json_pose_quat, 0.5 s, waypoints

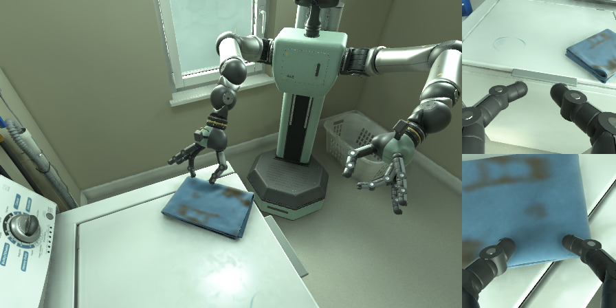R 853 -159 974, 63 -5 -78, -5 -100 3, 45, tips 0 -32 145, 23 103 129, 0 30 147, -23 102 130. L 827 235 1087, 73 -57 -38, -62 -79 0, 22, tips 0 20 145, 23 -103 129, 0 -19 147, -23 -101 131. Camera 1307 128 1537, -68 -29 -67, -37 93 -3
{"right": {"position": [0.853, -0.159, 0.974], "rotation": [0.022, 0.942, -0.019, 0.334], "gripper": 0.045, "thumb": [0.000, -0.032, 0.145], "index": [0.023, 0.103, 0.129], "middle": [0.000, 0.030, 0.147], "ring": [-0.023, 0.102, 0.130]}, "left": {"position": [0.827, 0.235, 1.087], "rotation": [0.181, 0.785, -0.271, 0.527], "gripper": 0.022, "thumb": [0.000, 0.020, 0.145], "index": [0.023, -0.103, 0.129], "middle": [0.000, -0.019, 0.147], "ring": [-0.023, -0.101, 0.131]}}

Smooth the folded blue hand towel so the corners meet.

{"right": {"position": [0.854, -0.167, 0.948], "rotation": [0.022, 0.942, -0.018, 0.335], "index": [0.023, 0.103, 0.128], "ring": [-0.023, 0.103, 0.129]}, "left": {"thumb": [0.000, 0.021, 0.145], "index": [0.023, -0.102, 0.128], "ring": [-0.023, -0.104, 0.128]}}
